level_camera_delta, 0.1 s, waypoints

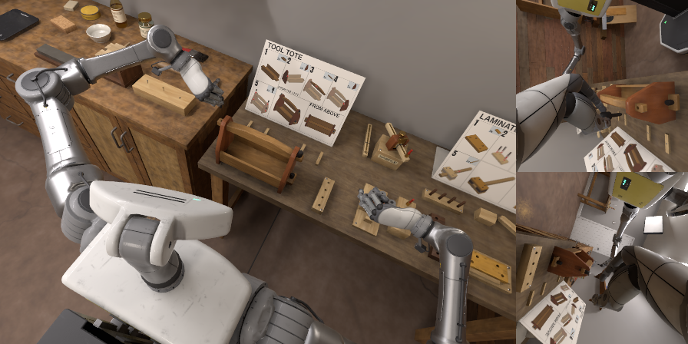R 405 720 413, -20 27 94, -98 -9 -18, 18, tips 15 27 134, 16 74 135, 7 47 80, -11 43 71. L -59 677 710, 63 72 31, -41 -3 91, 5, tips 16 -35 135, 17 -64 135, 7 -48 72, -11 -45 64. Base. Camera 1815, 9 84 54, 99 -10 0

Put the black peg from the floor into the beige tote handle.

R500499500500499500499t500500500i500500500m500500500r500500499 L500500500499499500495t498495499i501504498m500500500r500500499 B500500500
